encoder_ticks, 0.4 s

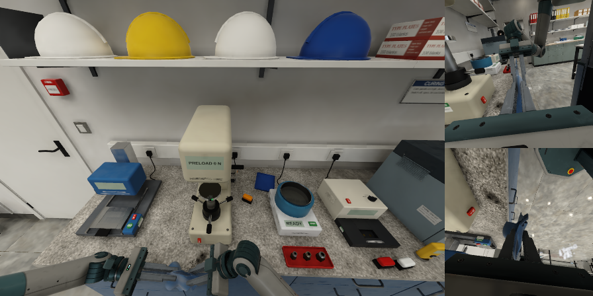R joints 6 13 -48 127 39 -82 150, 318 120 968, 0 70 -71, -100 0 0, 21. L joints 21 68 -75 109 164 -43 -134, 320 182 990, 0 -98 -17, -100 0 0, 11. Torso joints 915. Camera 142 5 1659, 83 2 -56, 3 -100 0
2115,2192,1505,3488,2487,1115,3755,21,2285,2823,1191,3286,3910,1562,518,11,915

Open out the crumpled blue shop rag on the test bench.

2115,2192,1505,3487,2487,1114,3755,65,2284,2824,1193,3285,3913,1559,515,9,915
